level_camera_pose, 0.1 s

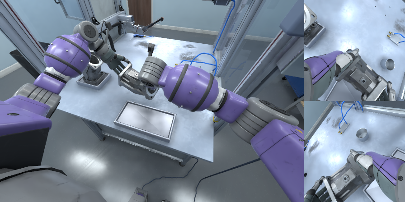R -55 351 428, -68 46 57, 69 65 31, 0, tips 64 96 79, 23 81 104, 5 84 111, -13 78 106. L -106 345 465, 77 51 -38, 21 -77 -60, 0, tips 64 -95 80, 24 -80 105, 4 -84 111, -13 -77 105. Camera 530, 0 77 64, 100 0 0
R486588357432546557569565531000t500500500i500500500m500500500r500500500 L473586366577551462521423440000t500500500i500500500m500500500r500500500

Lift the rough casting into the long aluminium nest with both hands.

R484584348429544555568563537000t501499500i500479493 L474583356578551464521425437000i499519492r499504500
